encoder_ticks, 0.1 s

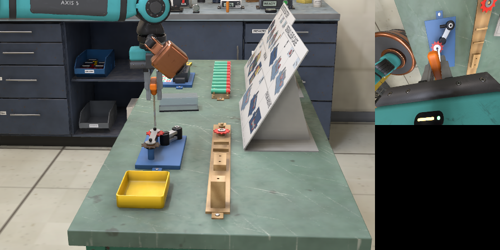R joints -21 -1 97 0 84 106, 608 211 152, 0 0 -100, 100 10 0, 16. Camera 786 -1182 556, -6 94 -33, 100 6 -1
1808,2035,3147,2046,3007,3250,16

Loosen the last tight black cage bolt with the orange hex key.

1808,2035,3146,2046,3010,3626,0
